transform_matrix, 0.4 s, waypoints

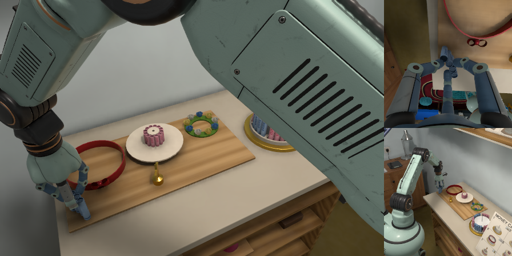R 522 217 74, 1 0 -100, -65 -76 0, 19, tips 0 -17 146, 17 10 147, -14 7 146. Base. Camera 70 250 552, 59 -50 -63, -66 -75 -3
matrix: 0.757 -0.653 0.010 0.522 -0.653 -0.757 -0.002 0.217 0.009 -0.005 -1.000 0.074; gripper: 0.019; thumb: 0.000 -0.017 0.146; index: 0.017 0.010 0.147; middle: -0.014 0.007 0.146
base: 0.000 0.000 0.000

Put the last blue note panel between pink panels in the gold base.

matrix: 0.768 -0.640 0.009 0.513 -0.640 -0.768 -0.002 0.186 0.008 -0.004 -1.000 0.110; gripper: 0.001; thumb: 0.000 -0.014 0.145; index: 0.012 0.007 0.145; middle: -0.011 0.006 0.145
